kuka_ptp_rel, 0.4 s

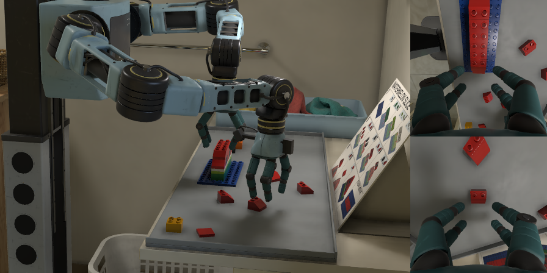R joints 69 47 -77 91 76 -88 -23, 512 -236 58, 0 0 -100, 42 91 0, 45, tips 19 -31 131, 19 31 131, -19 31 131, -19 -31 131. L joints 96 6 -102 94 -83 79 86, 383 -58 113, -3 2 -100, 100 -2 -3, 47, tips 19 31 131, 19 -32 131, -19 -31 131, -19 32 131. Torso joints 680. Base. Camera 552 -1675 559, -12 96 -26, 99 13 3

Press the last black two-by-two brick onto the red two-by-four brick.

R: GRIP(45.8)
L: PTP_REL {A1 1.56, A2 12.31, A3 -1.62, A4 11.03, A5 -1.69, A6 -1.06, A7 3.81}
L: GRIP(46.7)
